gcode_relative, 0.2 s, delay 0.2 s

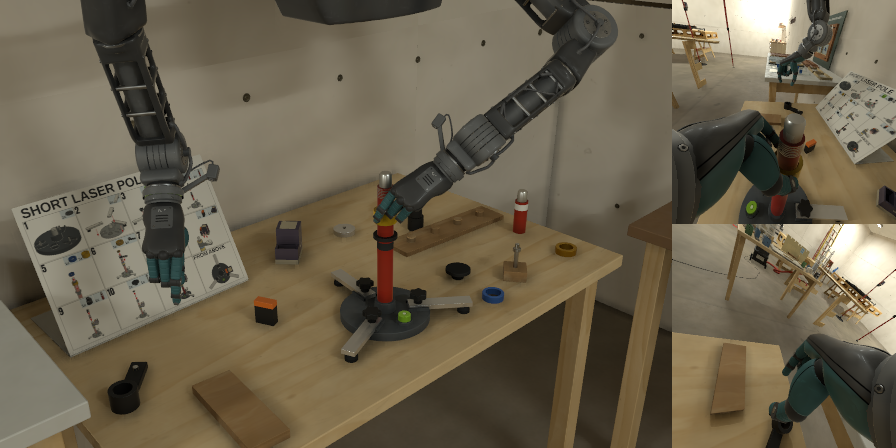R 133 -533 213, 0 0 -100, 83 -56 0, 29, tips 15 16 124, 15 77 126, 6 43 74, -10 40 66. L 176 -109 233, -61 -11 -78, -20 98 2, 24, tips 15 -19 124, 15 -72 125, 6 -45 63, -10 -43 55. Base. Camera 1107 -971 805, -71 56 -42, 63 78 -2

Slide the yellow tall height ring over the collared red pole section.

T1 G91 G1 X0.0 Y0.0 Z0.0 A0.0 B0.0 C0.0 S28.9
T2 G91 G1 X0.8 Y0.1 Z-5.1 A0.0 B0.0 C0.0 S9.3
